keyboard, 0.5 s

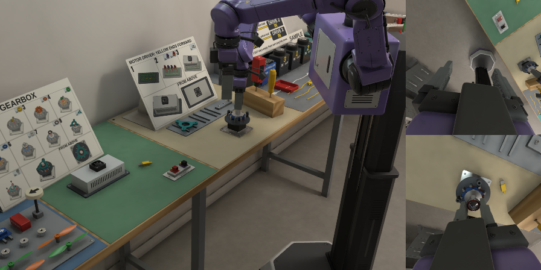R 156 781 1689, 0 100 0, 15 0 99, 31. L 73 521 1237, 0 100 0, -4 0 100, 94. Base. Camera 895, 1 48 88, 100 -2 0

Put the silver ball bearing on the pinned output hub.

R> d1 f2 x31
